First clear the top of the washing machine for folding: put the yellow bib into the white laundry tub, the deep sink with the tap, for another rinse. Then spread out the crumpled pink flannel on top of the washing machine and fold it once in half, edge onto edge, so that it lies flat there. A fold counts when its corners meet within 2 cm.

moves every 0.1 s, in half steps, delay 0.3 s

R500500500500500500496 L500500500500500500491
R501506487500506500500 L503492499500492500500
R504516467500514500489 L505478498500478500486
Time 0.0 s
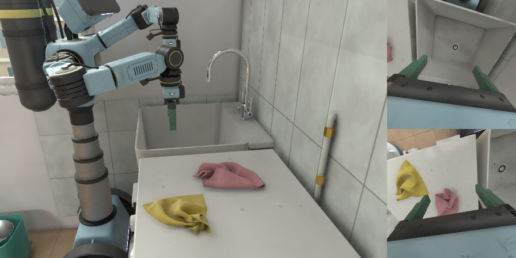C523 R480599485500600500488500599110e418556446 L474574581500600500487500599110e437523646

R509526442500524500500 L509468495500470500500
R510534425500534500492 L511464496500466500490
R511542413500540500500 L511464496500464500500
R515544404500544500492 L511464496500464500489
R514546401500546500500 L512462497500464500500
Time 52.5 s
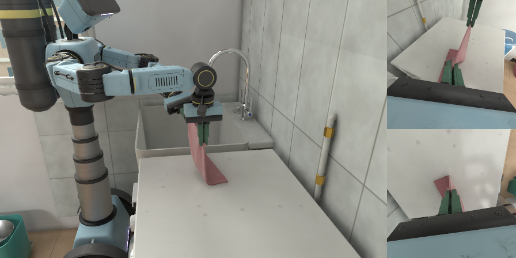C523 R504610463501600500401501484004e431555455 L495611510546549426411519458003e443577620

R436560491 L438560492506504511500
R437562489 L441560491502504510500
R439562490 L441560491500504509500
R442560491 L444560492499504508500e484534497
R451554493 L452554494499504506500e484530497
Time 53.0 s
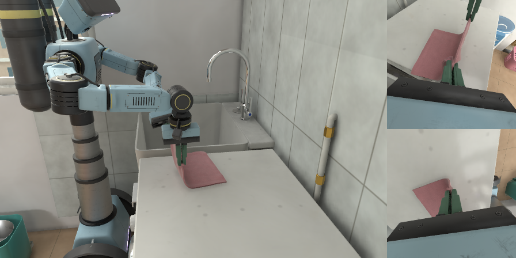C523 R488624460500600500401500484004e415561445 L479625508538558428408512462003e441585619

R457546494 L460544495500504504500
R467536496 L469534495500502504500
R477524496500500500540 L477524496498502504540
R486512496 L489512500499502502540
R496502500 L497502501499500502534
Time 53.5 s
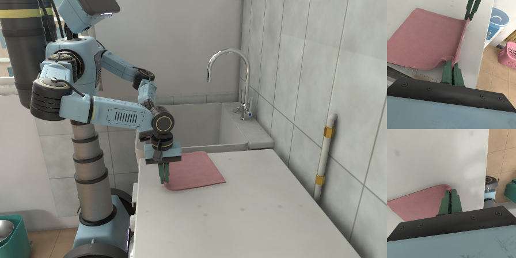C523 R473641458500600500401500484004e405562441 L464641505531560426406505465003e436595618

hold
R501496503 L499496502
R502492501 L498492505
R500484500 L497484512
R500468500 L494470517
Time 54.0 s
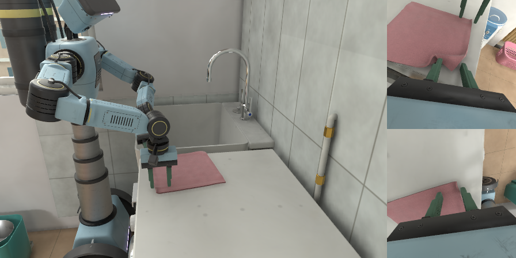C523 R470643457500600500401500484044e402563440 L462644505529560426406503465043e435598618

R501452503 L492454523
R518442515 L493432530
R538442528500500500496 L500416539e528452546
R562462548 L516410547
R579484562500500500493 L531412552
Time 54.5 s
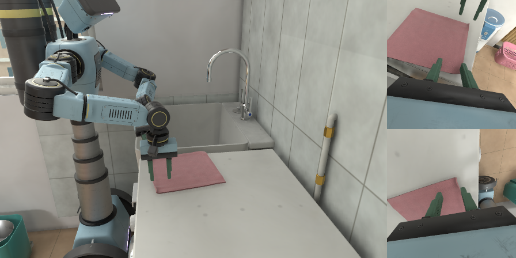C523 R471636458500600500401500484044e401562440 L461637508530560426406503465043e437596623

R588496568 L536416551
R588496567 L534424546
R579494562500500500500e586496552 L530436540
R569496556500500500496 L524448533
R562496548 L520458524e505462522
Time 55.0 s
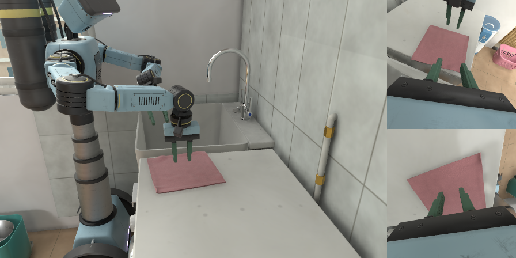C523 R491627473500600500401500484036e418561447 L467611523530560426406503465043e444582636

R551498538 L514470517e503470517
R540498529 L507484510
R528498521
R515498511 L500498500
R505500504
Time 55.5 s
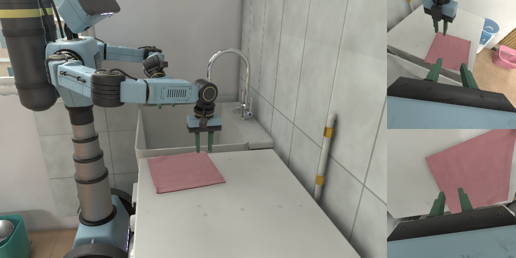C523 R508626486500600500401500484032e437561460 L472599530530560426406503465043e445571644

hold
R500500500
R499500497500496500500 L502498501
R490502482500470500500 L504484502
R482504468500440500500 L505468504
R477506459500428500500 L504458506
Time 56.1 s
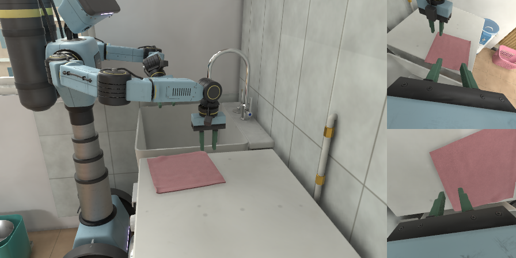C523 R511626488500600500401500484032e441561464 L472599530530560426406503465043e446571645

R475506458500424500500 L504454506
R477506459500422500500 L506452507
R477506459500422500500 L506452507
R475506458501424498500 L506452507
R476506456501424498500 L506454507
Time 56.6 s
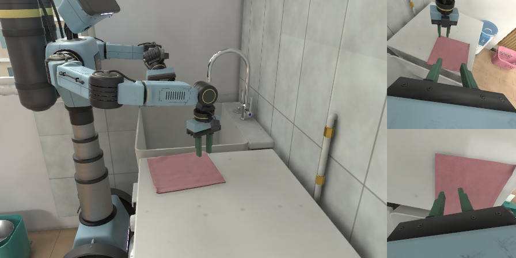C523 R506627480500600500423500437032e435562459 L473590531530560426406503465043e446566645

R478506457500422500500 L506456507
R479506460498424499500 L506460507
R479506464498432499500e477492483 L504466506
R481504469500444500500 L503472503
R490502482500466500500 L503484503
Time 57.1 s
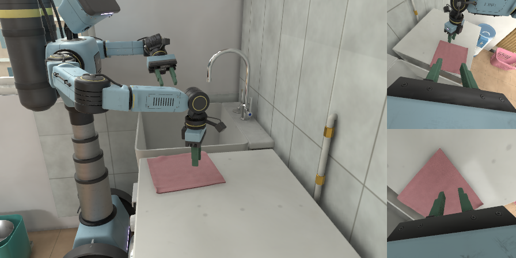C523 R499629469500600500485501401032e427563452 L475577533530560426406503465043e446559646

R498502495
hold
hold
R499522497500500500500
R498544495
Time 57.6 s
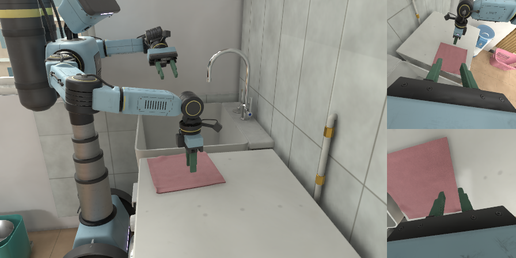C523 R496630462500600500526500404032e423562449 L476571534530560426406503465043e446555646

R498550495
R500548496
R499544497
R500540500
R500532500
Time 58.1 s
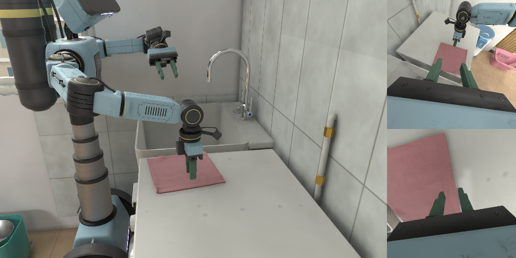C523 R496637461500600500527500404032e424564450 L476572534530560426406503465043e446555646

R500522500
R500510500
hold
hold
R500508500500500500468
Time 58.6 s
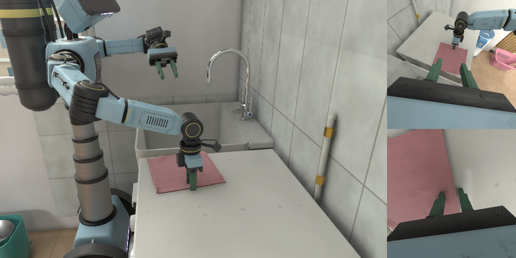C523 R496646461500600500526500404032e425567451 L476571534530560426406503465043e446555646

hold
hold
hold
hold
hold
hold
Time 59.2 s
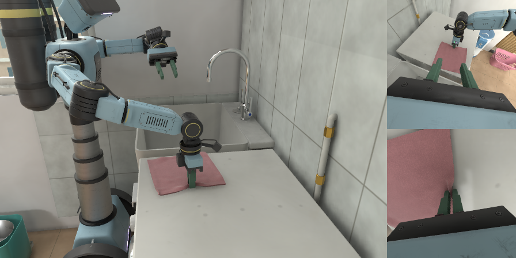C523 R496646461501600501526501404007e426567451 L476571535530560426406503465043e446555646

hold
R500500485
R505492474
R509492467
R510496467
R509498471
R507500475
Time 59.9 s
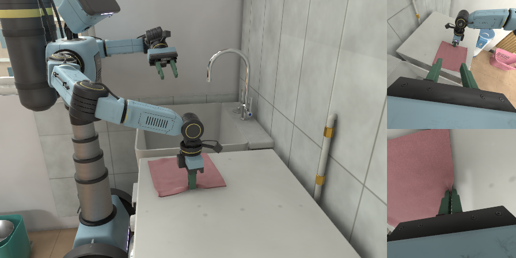C523 R496645458500600500526500404004e425567451 L476572534530560426406503465043e446555646

R503500484
hold
hold
hold
R498496504487500499500
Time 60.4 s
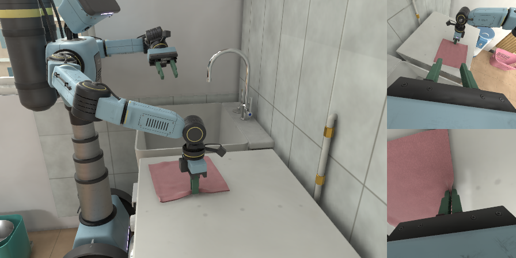C523 R498645451500600500526500404004e427568452 L476572534530560426406503465043e446555646

R498490510476500496500
R498486514467500490500
R494486517461500489500
R493490521455500488500
R493492525448500485500
R493494530446500484500
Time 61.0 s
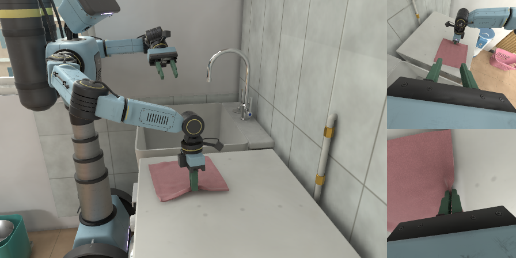C523 R498643453504599484526484405004e425566451 L476572534530560426406503465043e446555646

R492496536448500485500e544506533
R489498543451500487500
R487496549457500489500 L500500500
R483496556
R482496558498500499500
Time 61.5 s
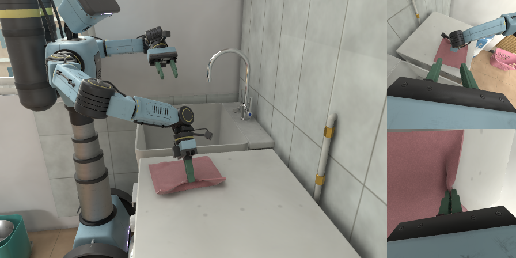C523 R495641461516579442521439423004e430566455 L476572534530560426406503465043e446555646

R482496558514502504500
R482496558523502508500
R486498560529500509500
R486500555533500509500
R485502548537500510500
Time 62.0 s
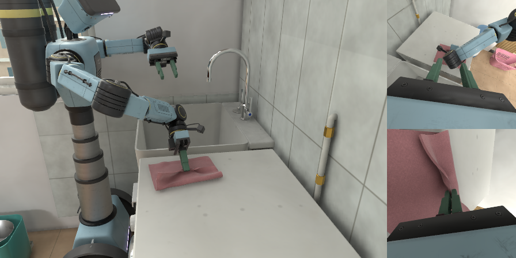C523 R492640474520568429518426435004e438569462 L476572534530560426406503465043e446555646

R486504544543500513500
R490506542544498514500
R491506535545500512500
R491508529542500510500
R494510524539500511500
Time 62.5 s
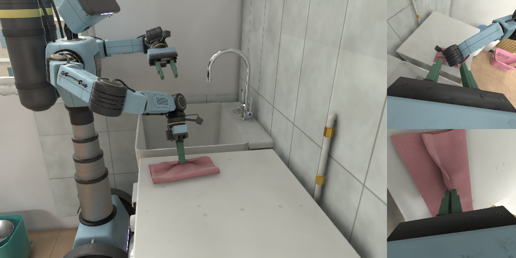C523 R487640491512589457524455414004e436568459 L476572534530560426406503465043e446555646

R496510518535500509500
R498508514529500509500
R497504507515500505500
R498502504
hold
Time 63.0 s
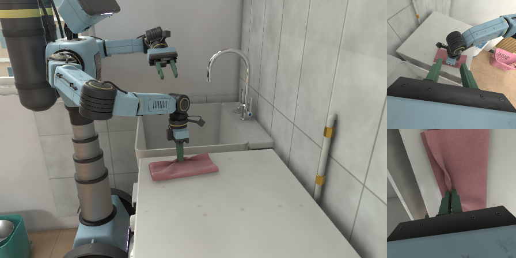C523 R485642498502600493527493404004e430568455 L476572534530560426406503465043e446555646

hold
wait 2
R498500504502500501500
R498500505502500501540
R499500506
R501498503
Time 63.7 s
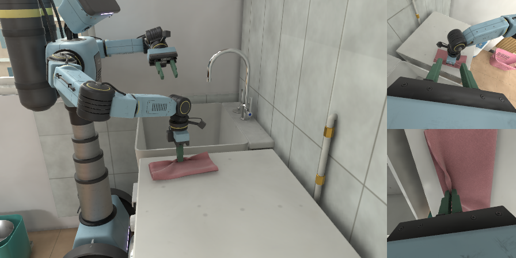C523 R485643499500600500527500404004e429569454 L476572534530560426406503465043e446555646

R500498500
hold
hold
hold
hold
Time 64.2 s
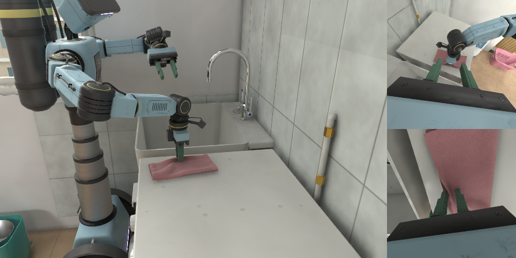C523 R485643500500600500527500404027e429569454 L476572534530560426406503465043e446555646

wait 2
R500498500
R500492500
R500484500e499486497
R500468500
R501450498500500500505
R511432485
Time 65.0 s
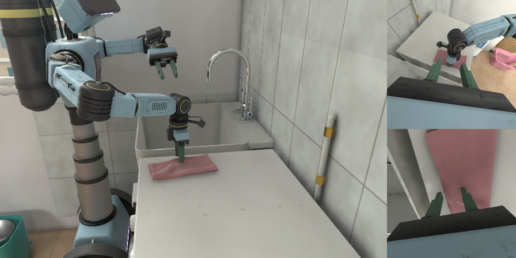C523 R485641500500600500527500404044e429568454 L476572534530560426406503465043e446555646

R523422473500500500510
R534424463
R537432457500500500505
R533440460
R528450467497500501503
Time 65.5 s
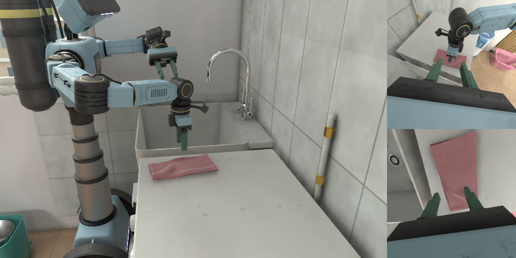C523 R488625496500600501527501404058e428563453 L476572534530560426406503465043e446555646

R525462474
R518474480
R509484489500500500500
hold
hold
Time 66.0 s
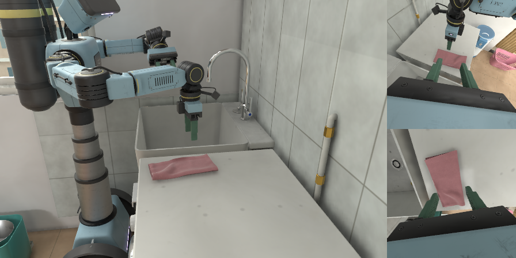C523 R496611487500600500527500404066e429559454 L476572534530560426406503465043e446555646

hold
R479516502500500500490
R456534504500500500471
R434550505
R419560505500500500466
R409566507
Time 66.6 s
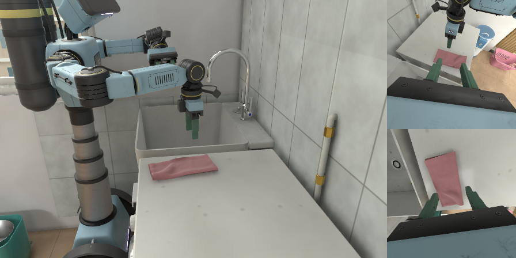C523 R495611486500600500527500404065e429559453 L476572534530560426406503465043e446555646

R411566508500500500477
R420562507
R429556507
R447552506502500501500
R465548504
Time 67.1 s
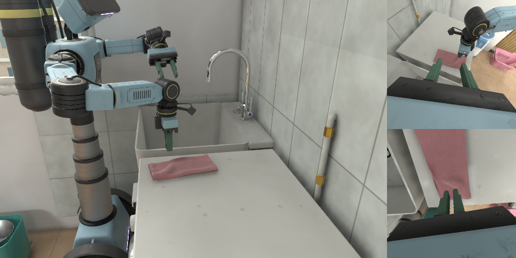C523 R474627488500600500527499404003e414563445 L476572534530560426406503465043e446555646

R481544502
R493538501
R497528501
R497520501
R500510500
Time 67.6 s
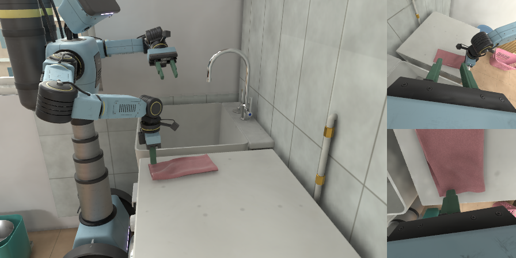C523 R461641490500600500527500404000e407565442 L476572534530560426406503465043e446555646

hold
hold
hold
R500502500
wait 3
R500500500
hold
hold
R499502502
R498502505
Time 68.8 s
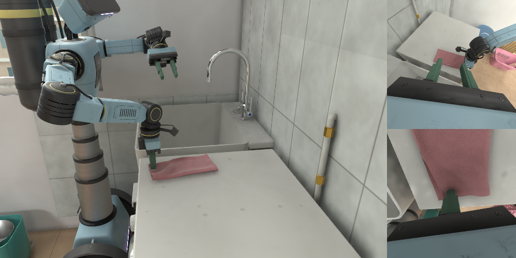C523 R460645490500600500527500404000e408566442 L476572534530560426406503465043e446555646

R498502510
R497502512e508494501
R494502513
R495500511
R497502507
hold
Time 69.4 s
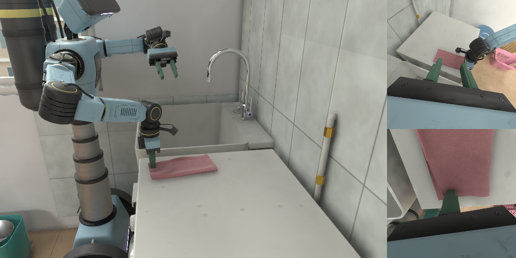C523 R460645492500600500527500404000e409565443 L476571534530560426406503465043e446555646

hold
hold
R500498500
R500492500500500500512
R500476500
R502462501500500500522
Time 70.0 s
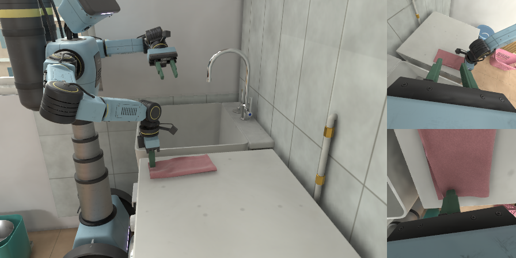C523 R459645493500600500527500404000e410565443 L476572534530560426406503465043e446555646

R508450506
R514446508500500500506
R517448510
R515456511500500500503
R513466510
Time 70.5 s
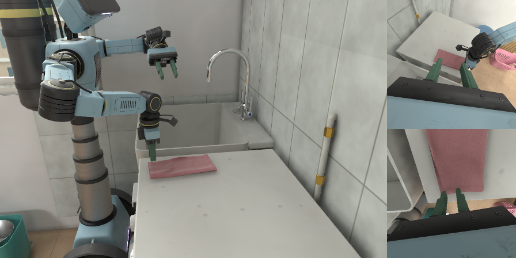C523 R461636494500600500527500404028e409564442 L476572534530560426406503465043e446555646

R510476507
R507486503
hold
hold
hold
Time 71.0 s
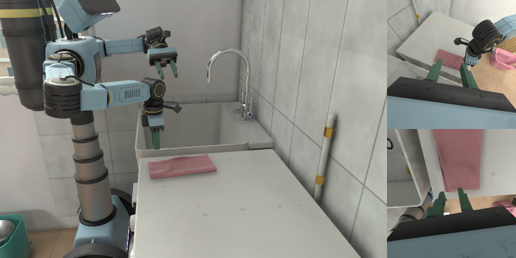C523 R464626496500600500527500404031e411562443 L476572534530560426406503465043e446555646

R508484488500500500511
R513464475500500500527
R520448465
R524440461500500500522
R524444462
R519452467499500502507
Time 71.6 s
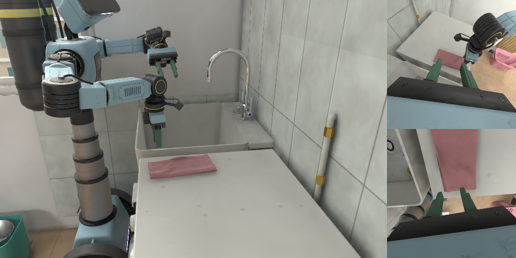C523 R466622494500600500527500404048e411561443 L476572534530560426406503465043e446555646

R517462473
R513472482
R507484490
hold
hold
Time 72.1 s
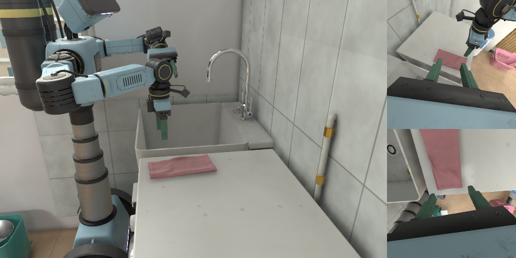C523 R471608484500600500527500404077e410559443 L476572534530560426406503465043e446555646

hold
hold
hold
hold
hold
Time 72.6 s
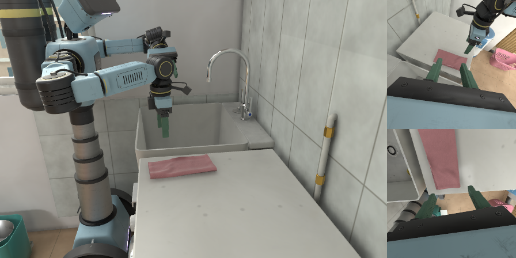C523 R472606483500600500527500404077e410558443 L476572534530560426406503465043e446555646

hold
hold
hold
hold
hold
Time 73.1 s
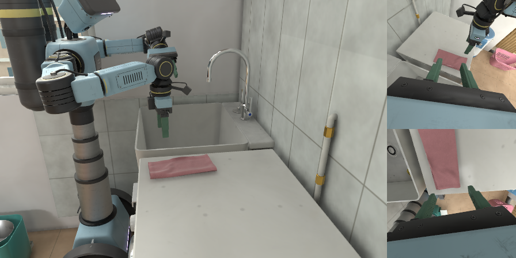C523 R472606483500600500527500404077e410558443 L476572534530560426406503465043e446555646

done
